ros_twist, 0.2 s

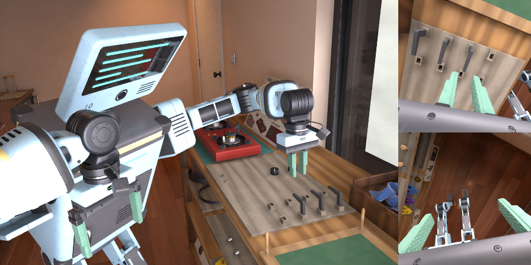R 352 -175 1110, 0 0 -100, 0 -100 0, 110. L 504 359 1044, 5 -3 -100, -50 -86 0, 24. Base. Camera 818 -445 1479, -61 72 -33, 78 62 -8

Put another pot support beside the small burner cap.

right_twist: {linear: {x: 0.000, y: 0.000, z: 0.000}, angular: {x: 0.00, y: 0.00, z: 0.00}}
right_gripper: {position: 0.110}
left_twist: {linear: {x: 0.094, y: -0.080, z: -0.102}, angular: {x: -0.03, y: -0.03, z: -0.42}}
left_gripper: {position: 0.024}
cmd_vel: {linear: {x: 0.000, y: 0.000}, angular: {z: 0.00}}
